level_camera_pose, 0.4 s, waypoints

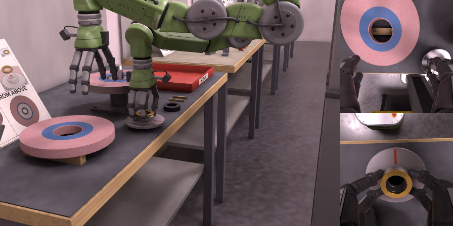R -87 402 1155, 0 100 0, -37 0 -93, 40, tips 19 -28 145, 18 28 145, -18 28 145, -18 -28 145. L -204 258 1016, 0 100 0, 37 0 93, 126, tips 18 74 147, 18 -74 147, -18 -74 147, -18 74 147. Base. Camera 439, -1 33 95, 100 2 0
R478600539500600500463500407040t500500500i500500500m500500500r500500500 L449565504500600500537500593126t500500500i500500500m500500500r500500500 B500500500

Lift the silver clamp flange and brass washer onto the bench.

R478601539500600500463500407025t500528489i503461481m503461481r503541481 L449564504
